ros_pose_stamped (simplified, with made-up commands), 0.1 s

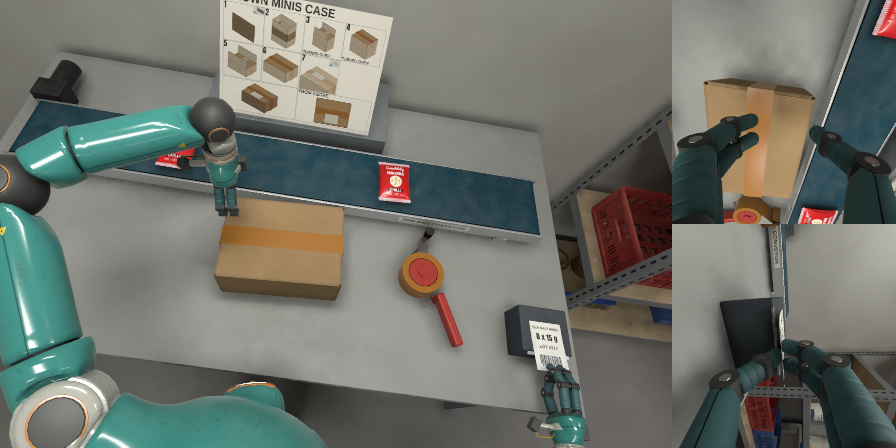R 409 -585 868, 98 16 -10, 10 1 99, 0, tips 0 -9 145, 12 4 146, -12 4 146. L 528 214 998, 0 0 -100, 95 32 0, 56, tips 0 37 145, 12 -36 146, -12 -36 147. Base. Camera 139 -43 1745, 47 3 -88, 27 -96 11
right_pose: {position: {x: 0.4089, y: -0.5851, z: 0.8680}, orientation: {x: 0.485, y: 0.562, z: 0.512, w: 0.433}}
right_gripper: {position: 0.0000}
right_thumb: {thumb_x: 0.0000, thumb_y: -0.0091, thumb_z: 0.1453}
right_index: {index_x: 0.0115, index_y: 0.0040, index_z: 0.1462}
right_middle: {middle_x: -0.0115, middle_y: 0.0043, middle_z: 0.1463}
left_pose: {position: {x: 0.5280, y: 0.2144, z: 0.9982}, orientation: {x: 0.585, y: 0.811, z: 0.000, w: 0.002}}
left_gripper: {position: 0.0556}
left_thumb: {thumb_x: 0.0000, thumb_y: 0.0368, thumb_z: 0.1455}
left_index: {index_x: 0.0115, index_y: -0.0360, index_z: 0.1464}
left_middle: {middle_x: -0.0115, middle_y: -0.0358, middle_z: 0.1466}
base: {forward: 0.0000, left: 0.0000, turn_left: 0.000}

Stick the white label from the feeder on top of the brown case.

right_pose: {position: {x: 0.3869, y: -0.5845, z: 0.9005}, orientation: {x: 0.489, y: 0.577, z: 0.502, w: 0.418}}
right_thumb: {thumb_x: 0.0000, thumb_y: 0.0006, thumb_z: 0.1409}
right_index: {index_x: 0.0115, index_y: -0.0030, index_z: 0.1426}
right_middle: {middle_x: -0.0115, middle_y: -0.0031, middle_z: 0.1428}
left_pose: {position: {x: 0.5270, y: 0.2145, z: 0.9989}, orientation: {x: 0.585, y: 0.811, z: 0.000, w: 0.003}}
left_gripper: {position: 0.0557}
left_thumb: {thumb_x: 0.0000, thumb_y: 0.0371, thumb_z: 0.1455}
left_index: {index_x: 0.0115, index_y: -0.0362, index_z: 0.1459}
left_middle: {middle_x: -0.0115, middle_y: -0.0355, middle_z: 0.1467}
base: {forward: -0.0002, left: 0.0001, turn_left: 0.000}
